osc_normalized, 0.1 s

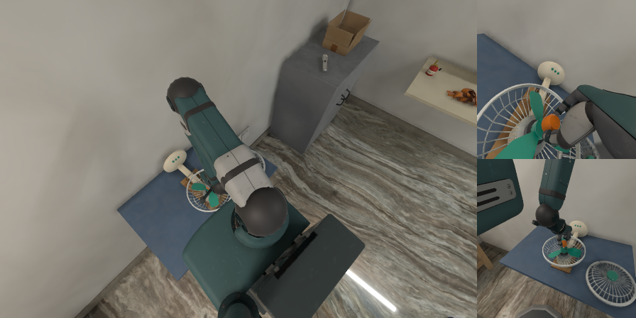R 383 -30 168, 0 0 -100, 99 -14 0, 16, tips 15 24 124, 16 64 125, 7 44 63. Base. Camera -10 129 1097, 38 -34 -86, -66 -75 0

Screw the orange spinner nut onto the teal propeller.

[0.002, 0.000, -0.010, 0.000, 0.000, 0.000, 1.00, 0.000, 0.000, 0.000, 0.000, 0.000, 0.000, 0.000, 0.000, 0.000, 0.000, 0.000, 0.000]
